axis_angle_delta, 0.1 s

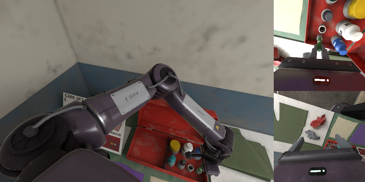R 319 -353 412, 0 0 -100, -71 71 0, 110. L 468 -66 99, 10 -14 -98, 82 57 0, 13. Base. Head 43 43. Camera 116 54 771, 53 50 -68, 68 -73 0

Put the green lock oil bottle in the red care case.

right position: 0.0 0.0 0.0; rotation: -0.99 0.15 0.02 0.1
left position: 0.0 0.0 -0.6; gripper: 0.9
base: 0.0 0.0 0.0
head: 0.0 0.1
